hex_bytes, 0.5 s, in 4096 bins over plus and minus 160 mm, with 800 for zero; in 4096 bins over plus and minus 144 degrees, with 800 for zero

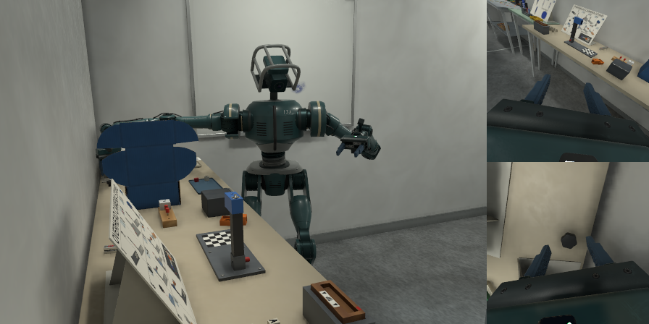R -671 450 1901, -1 100 1, -80 0 -59, 68. L 414 332 1592, -55 30 -78, -82 0 57, 65. Base. Camera 526, -1 22 98, 100 3 0

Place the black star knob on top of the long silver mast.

7A27CBA6A80180280361480080080080080080068B800800800
